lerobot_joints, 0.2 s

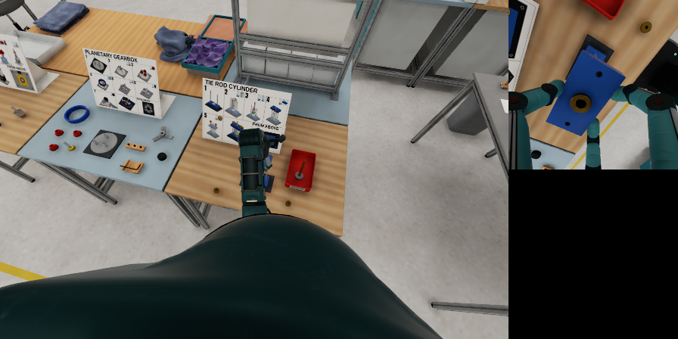R joints -15 18 95 -12 -74 -163, 531 99 1000, 0 0 -100, -100 4 0, 60, tips 0 -50 152, 28 16 150, -28 16 150. Torso joints 842. Base. Camera 95 14 1720, 48 11 -87, 21 -98 0
{"j1.pos": -15.1, "j2.pos": 17.7, "j3.pos": 95.1, "j4.pos": -11.7, "j5.pos": -74.2, "j6.pos": -163.5, "grip.pos": 41, "thumb_x.pos": 0.0, "thumb_y.pos": -49.7, "thumb_z.pos": 152.2, "index_x.pos": 28.3, "index_y.pos": 16.4, "index_z.pos": 150.2, "middle_x.pos": -28.0, "middle_y.pos": 16.2, "middle_z.pos": 150.0, "t1.pos": 841.9, "forward.pos": 0.0, "left.pos": 0.0, "turn_left.pos": 0.0}

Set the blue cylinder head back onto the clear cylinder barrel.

{"j1.pos": -15.2, "j2.pos": 17.6, "j3.pos": 95.0, "j4.pos": -11.8, "j5.pos": -73.8, "j6.pos": -163.3, "grip.pos": 30, "thumb_x.pos": 0.0, "thumb_y.pos": -13.7, "thumb_z.pos": 141.2, "index_x.pos": 20.3, "index_y.pos": -4.6, "index_z.pos": 144.2, "middle_x.pos": -18.0, "middle_y.pos": -5.8, "middle_z.pos": 143.0, "t1.pos": 842.0, "forward.pos": -0.1, "left.pos": 0.0, "turn_left.pos": 0.0}
